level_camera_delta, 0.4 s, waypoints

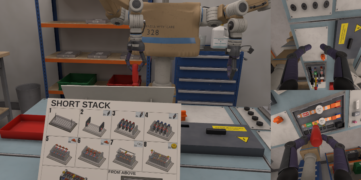R 3 302 1236, 0 100 0, -92 0 40, 23, tips 0 -19 145, 0 20 146. L 460 311 1154, 0 100 0, -13 0 -99, 24, tips 0 20 146, 0 -20 146. Base. Camera 537, 0 32 95, 100 -1 0

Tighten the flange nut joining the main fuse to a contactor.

R499491496500496500485t500529485i500457474 L500500500500500500501t500500500i500500500 B500500500
